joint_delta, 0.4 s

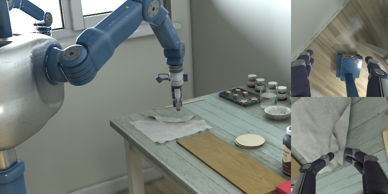R joints 124 24 79 -19 -42 -25, 590 -393 71, 1 0 -100, 95 31 1, 26, tips 0 -22 145, 12 21 146, -12 21 146. L joints 127 0 66 0 -60 90, 659 225 187, 0 0 -100, 0 -100 0, 126, tips 0 75 145, 12 -74 147, -12 -74 147. Torso joints 687. Camera -1117 -874 759, 88 32 -34, 31 -95 -8

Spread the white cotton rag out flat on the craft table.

R502496492506490498501t500500500i500500500m500500500 L499500499500500500500
